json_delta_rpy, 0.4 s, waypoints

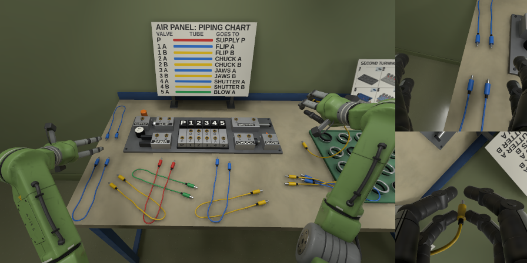R 612 -365 245, 85 8 -52, 30 73 62, 7, tips 18 -12 147, 18 11 147, -18 12 147, -18 -12 147. L 540 419 120, 75 15 -64, 20 -98 0, 126, tips 18 74 147, 18 -74 147, -18 -74 147, -18 74 147. Base. Head 0 46. Camera 113 0 637, 70 0 -72, 0 -100 0

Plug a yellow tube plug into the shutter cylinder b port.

{"right": {"position": {"x": -1.5, "y": 0.9, "z": -3.7}, "rotation": {"roll": -0.3, "pitch": 0.5, "yaw": 0.1}, "thumb": {"thumb_x": 0.0, "thumb_y": 0.6, "thumb_z": -0.5}, "middle": {"middle_x": 0.0, "middle_y": -10.7, "middle_z": -4.0}, "ring": {"ring_x": 0.0, "ring_y": 10.5, "ring_z": -4.8}}, "left": {"position": {"x": 0.0, "y": 0.1, "z": 0.4}, "thumb": {"thumb_x": 0.0, "thumb_y": 0.1, "thumb_z": 0.0}, "index": {"index_x": 0.0, "index_y": -0.1, "index_z": 0.0}, "middle": {"middle_x": 0.0, "middle_y": -0.1, "middle_z": 0.0}, "ring": {"ring_x": 0.0, "ring_y": 0.1, "ring_z": -0.1}}, "base": {"forward": 0.0, "left": -0.1, "turn_left": 0.0}, "head": {"pan": -0.3, "tilt": 0.1}}
